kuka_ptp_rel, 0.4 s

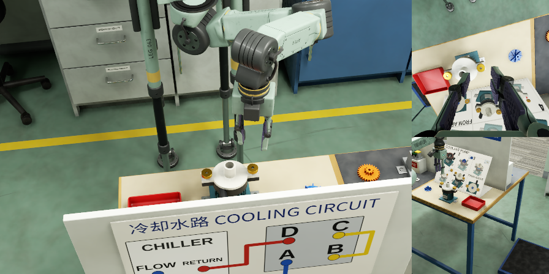R joints -56 110 66 92 68 112 154, 696 55 208, -1 0 -100, 32 95 0, 40. Torso joints 554. Camera 1504 -140 1115, -67 8 -73, 17 98 -5

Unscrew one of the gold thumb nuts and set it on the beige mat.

PTP_REL {A1 0.29, A2 -0.20, A3 0.22, A4 -0.32, A5 0.35, A6 -0.01, A7 0.73}
